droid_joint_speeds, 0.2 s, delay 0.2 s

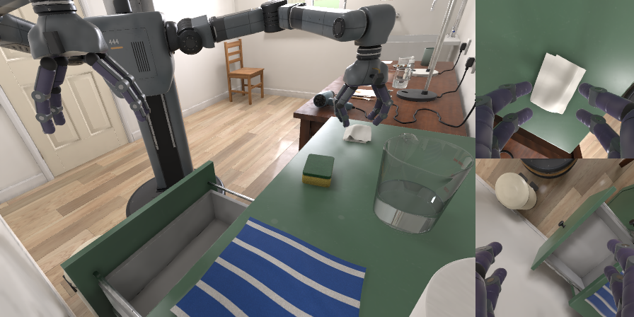R joints 107 15 -90 77 105 -98 -26, 678 38 1008, 0 0 -100, 0 100 0, 151, tips 22 -87 176, 22 87 176, -22 87 176, -22 -87 176. L joints -23 99 16 82 97 -83 71, 540 727 853, 2 3 -100, -25 -97 -4, 68, tips 22 44 176, 22 -43 176, -22 -44 176, -22 44 176. Torso joints 493. Camera 1178 256 1160, -85 10 -52, 16 98 -8

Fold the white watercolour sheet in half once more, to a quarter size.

[0.00, 0.00, 0.00, 0.00, 0.00, 0.00, 0.01, 0.00, 0.000, 0.000, 0.000, 0.000, 0.000, 0.000, 0.000, 0.000, 0.000, 0.000, 0.000, 0.000, 0.04, -0.12, -0.04, 0.04, -0.12, 0.06, -0.63, 0.55, 0.000, 0.000, 0.000, 0.000, 0.000, 0.000, 0.000, 0.000, 0.000, 0.000, 0.000, 0.000, 0.000]
